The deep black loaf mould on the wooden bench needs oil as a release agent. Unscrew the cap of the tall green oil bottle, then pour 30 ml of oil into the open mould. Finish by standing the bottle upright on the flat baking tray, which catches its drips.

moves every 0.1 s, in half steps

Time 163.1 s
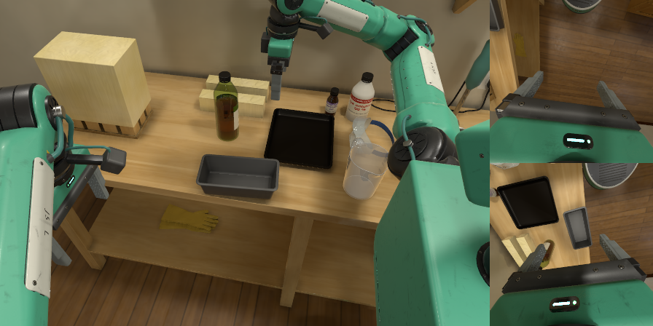C548 R520627428500600500481500402110e601612450 L437618321500600500481500402110e466581233

R504498497 L502498496
R503500499
R501504503503500499500
R498508508506500501500 L504498497
R495516515511498501500
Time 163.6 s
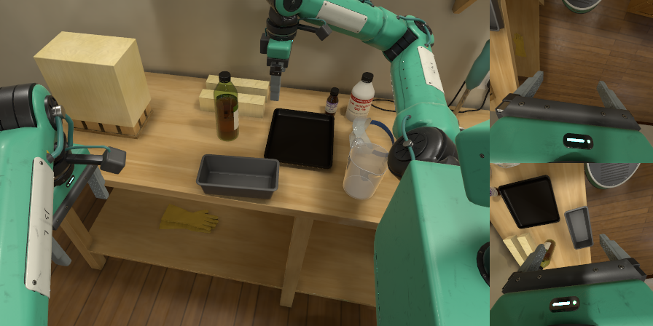C548 R519628429500600502481502402110e601611450 L437618321500600500481500402110e466581234

R493524523515496501500
R491530529518496500500
R489534537523494498500
R488540543528490498500
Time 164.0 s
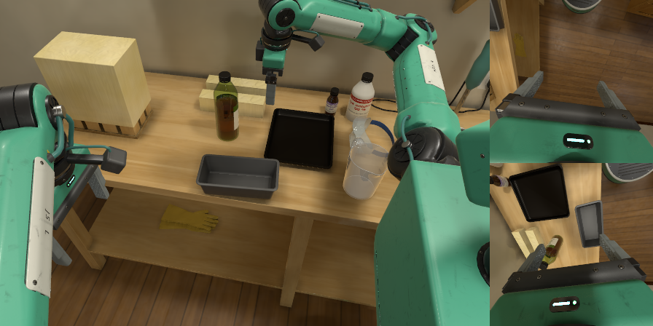C548 R517635436501599516484516403110e602611450 L437618321500600500481500402110e466581234

R489542550532488498500
R493542556536484495500
R495540562539480492500e500498500
R496538564542476491500e503498499
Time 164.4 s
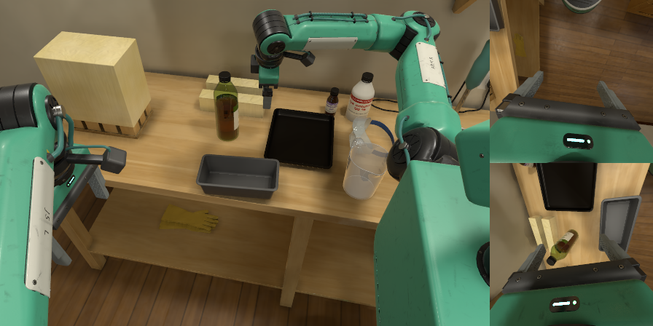C548 R514645449501591542497542409110e603608449 L437618321500600500481500402110e466581233

R496534564544472488500
R498532565548468483500
R498526559550464479500
R496520551549460477500e504494500
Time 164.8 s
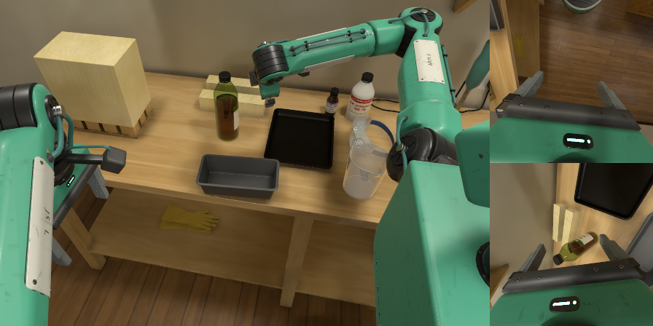C548 R513653464498571570524569431110e604605449 L437618321500600500481500402110e466581234

R495516544549456472500e503494499
R493514532548454470500e501490498
R490512522548450465500e501490498
R489510510546450464500e499490497
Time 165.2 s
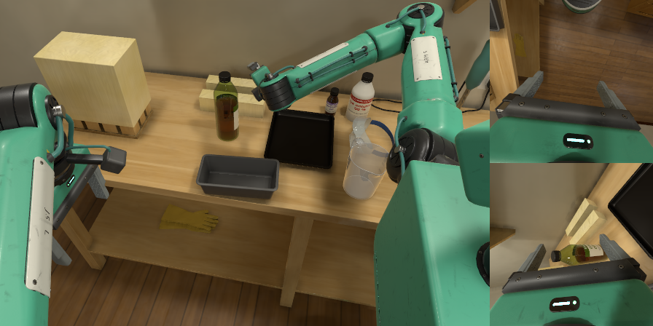C548 R511657472483544588559576474110e605602448 L437618321500600500481500402110e466581234

R492514503546454464500e496490498
R496514500545460466500e496494500
R499512497544464468500e496496500
R501514489541466471500
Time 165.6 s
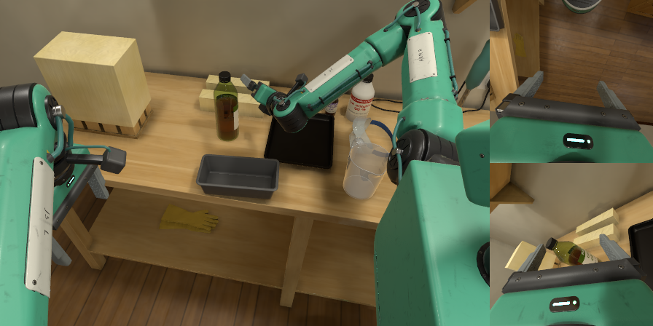C548 R509661473462519590579558521110e605600448 L437618321500600500481500402110e465581233

R501516483538468472500
R502518477537470473500
R502518472534470476500
R503518470529472476500
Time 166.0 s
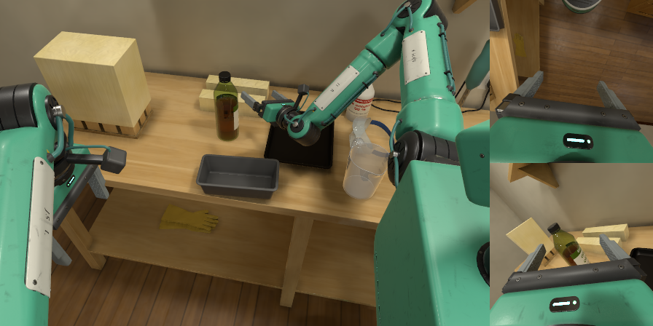C548 R509665468443505582579530553110e603598448 L437618321500600500481500402110e466581234

R504518469526474479500e502502501
R506516469521476483500
R507514472518480486500
R505512476515484487500
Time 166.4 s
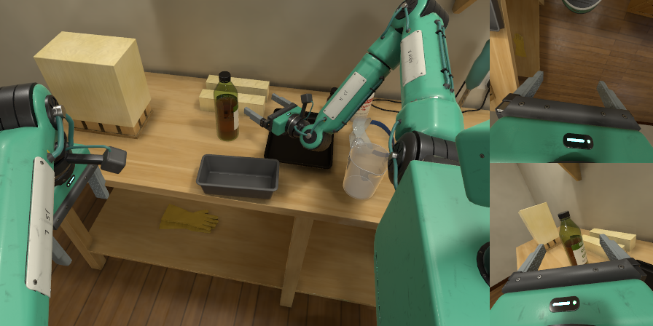C548 R510669462430501571571508570110e603597448 L437618321500600500481500402110e466581234

R505510480511488490500
R505506485507492494500
R502502490504494497500
hold
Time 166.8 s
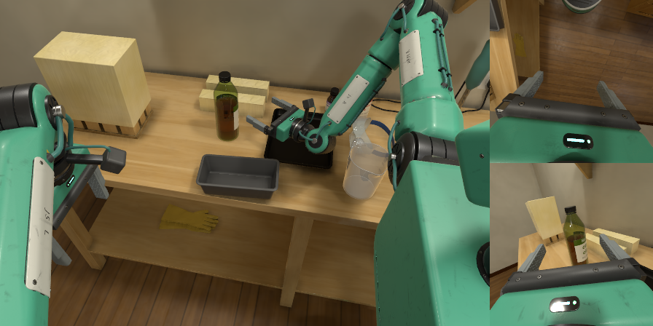C548 R510672459425500566566500575110e602597448 L437618321500600500481500402110e466581234

hold
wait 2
R504496495
R504494495
hold
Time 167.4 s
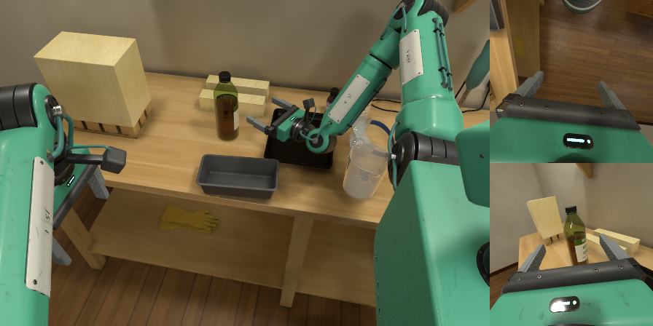C548 R511671459424500566566500576110e602596448 L437618321500600500481500402110e466581234

R502496496
hold
hold
R499500502
R495504506
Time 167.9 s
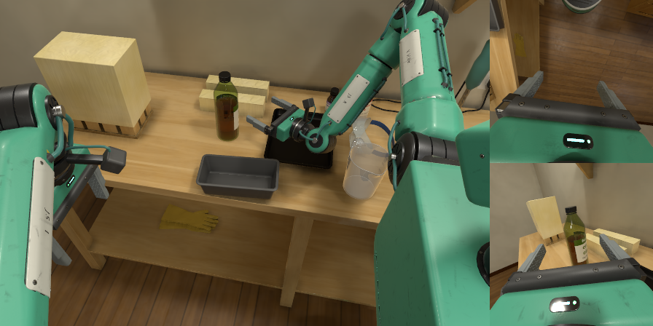C548 R510671459424500566566500576110e602596448 L437618321500600500481500402110e466581234

R490510513
R484514519
R478518523500498500500
R474522527
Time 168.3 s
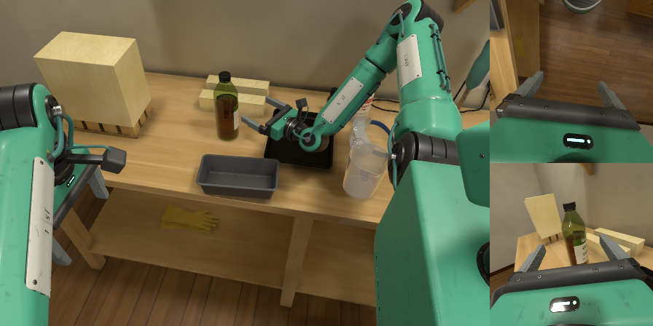C548 R506676465424500565565500576110e602601449 L437618321500600500481500402110e466581234

R470526530500498500500
R466528535500496500500
R465530536
R466528535500498500500
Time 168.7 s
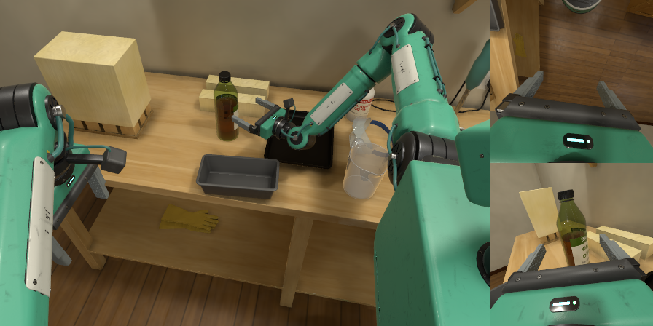C548 R497683473423500563563500577110e600611450 L437618321500600500481500402110e466581234

R464528534500496500500
R462528533
R461524530500498500500
R463522531500498500500
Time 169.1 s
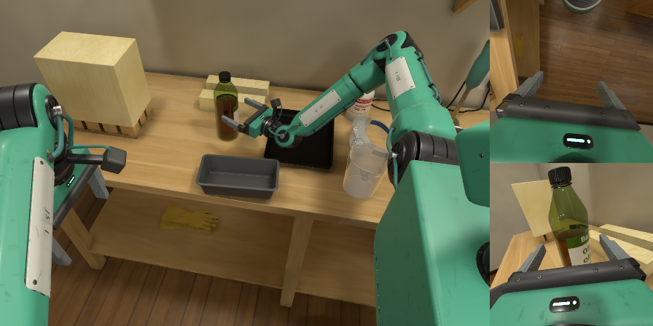C548 R488689481421500562562500579110e599622450 L437618321500600500481500402110e466581233

R467520528500496500500
R467518527
R469516523500498500500
R474512518500498500500
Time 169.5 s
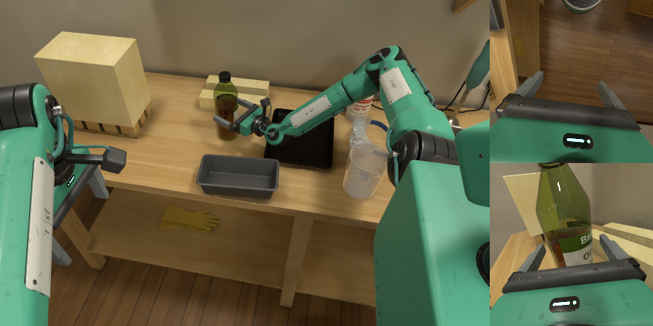C548 R481694487420500560560500580110e596632450 L437618321500600500481500402110e466581233

R480508515500498500500
R483506512
R488504506
R495500502500498500500
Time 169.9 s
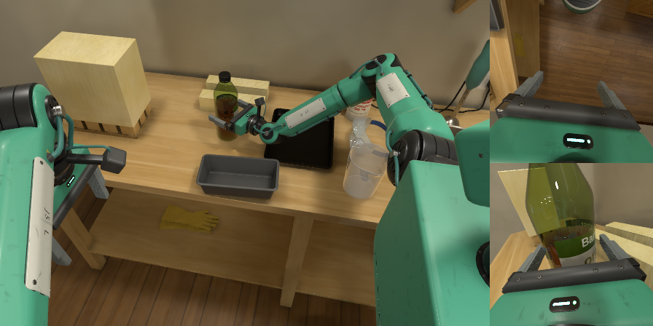C548 R477696490419500559559500581110e594637449 L437618321500600500481500402110e466581233

R498498499
hold
hold
hold
R503496499500500500460
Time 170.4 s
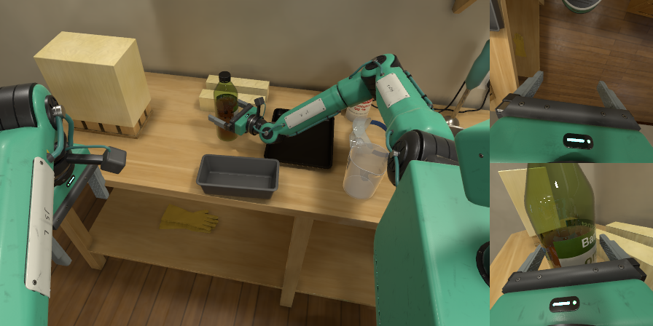C548 R477696490419500559559500581110e594637449 L437618321500600500481500402110e466581233

R503496499500500500460
R502498496500500500460
R502498496500500500460
R504498497500500500490
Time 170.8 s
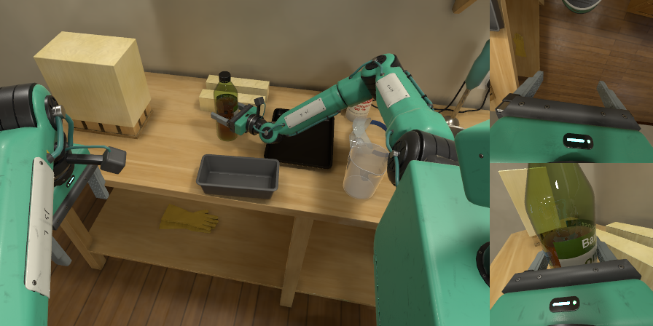C548 R477696490419500559559500581080e594637449 L437618321500600500481500402110e466581233

R504498497500500500490
R504498497500500500490
hold
hold
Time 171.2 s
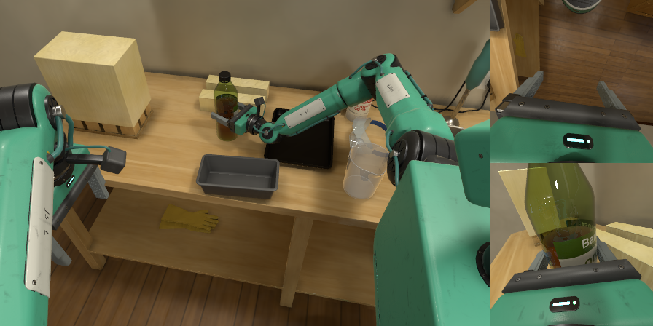C548 R477696490419500559559500581080e594637449 L437618321500600500481500402110e466581233

hold
hold
R504494497
R504490497 L504498500500502500500
R502482496500498500500 L506498501500504500500
